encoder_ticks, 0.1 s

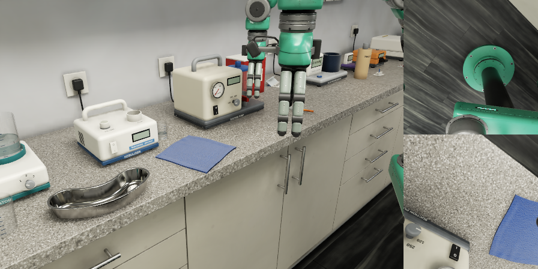R joints -4 8 0 16 -1 30 -92, 606 -174 178, 0 0 -100, -10 99 0, 126, tips 0 -75 146, 12 74 147, -12 74 147. L joints 7 1 0 20 0 32 89, 464 263 259, 0 0 -100, 11 -99 0, 126, tips 0 75 145, 12 -74 147, -12 -74 147. Camera 426 856 473, 31 -86 -41, -94 -33 -2
1997,2141,2051,2233,2042,2391,1004,126,0,-75,146,12,74,147,-12,74,147,2126,2061,2047,2277,2050,2412,3062,126,0,75,145,12,-74,147,-12,-74,147

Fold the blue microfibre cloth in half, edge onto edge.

1997,2141,2051,2233,2042,2391,1004,126,0,-75,146,12,74,147,-12,74,147,2126,2061,2047,2277,2050,2412,3062,126,0,74,145,12,-73,147,-12,-73,147
